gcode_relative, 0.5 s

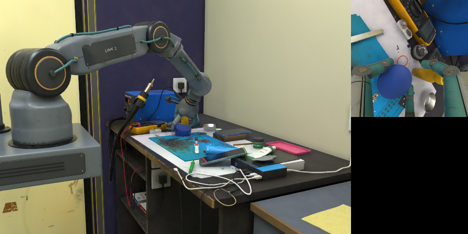R 650 427 52, -3 67 -74, 85 40 33, 71, tips 0 -46 146, 32 18 145, -40 25 146. Camera 5 -913 360, 42 89 -19, 91 -42 0

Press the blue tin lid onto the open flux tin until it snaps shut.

G91 G1 X-0.1 Y5.6 Z-12.6 A-10.7 B-0.2 C0.3 S56.3
